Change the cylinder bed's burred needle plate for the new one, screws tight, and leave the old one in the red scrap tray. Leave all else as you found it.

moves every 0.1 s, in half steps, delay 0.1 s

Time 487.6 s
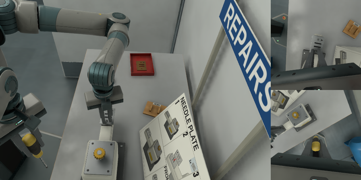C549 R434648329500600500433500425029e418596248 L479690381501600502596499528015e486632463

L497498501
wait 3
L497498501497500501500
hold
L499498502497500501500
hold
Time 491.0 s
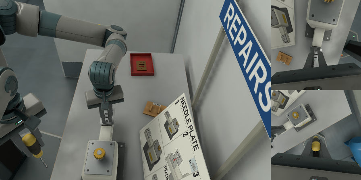C549 R434648329500600500433500425029e418596248 L479689380500600500404500472015e483646462

hold
L497498501500500500494
hold
L497498501500500500497
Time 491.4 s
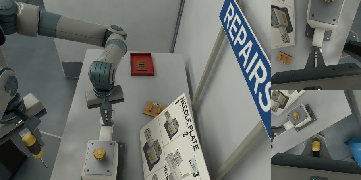C549 R434648329500600500433500425029e418596248 L479689380500600500404500472008e483646462

hold
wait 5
L497498501500510500500
L497498501500540500500
L497498501500570500500
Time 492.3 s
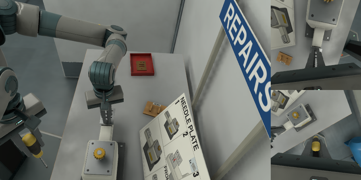C549 R434648329500600500433500425029e418596248 L479689380500600500403500475008e483646461

L499498502500592500500
L499498502500598500500
L499498502500600500500
L499498502500600500500
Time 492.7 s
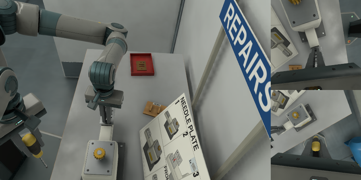C549 R434648329500600500433500425029e418596248 L479690380500600500404500527008e484644462

L499498502500600500500
L499498502501600498500
L498498499500600500500
L498498499500600500500
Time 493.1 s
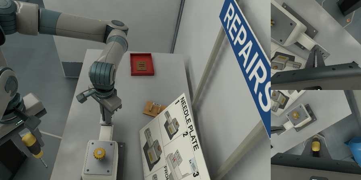C549 R434648329500600500433500425029e418596248 L479690380500600501436500577008e484641463

L498498499500600500500
L498498499498600499500
L497498501498600499500
L497498501498600499500
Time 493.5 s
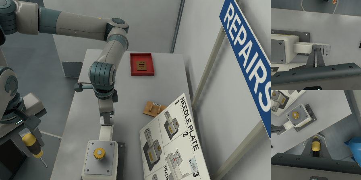C549 R434648329500600500433500425029e418596248 L479690380500600501490499599008e485638463

L497498501500600500500
L497498501500600500500
L497498501500600500500
L498498499500600500500
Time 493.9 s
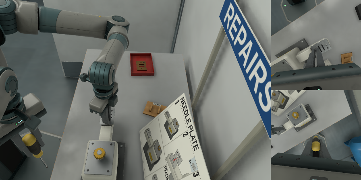C549 R434648329500600500433500425029e418596248 L479690380500600500548500588008e486636463

L498498499500600500500
L499498502500600500500
L499498502500590500500
L499498502500560500500
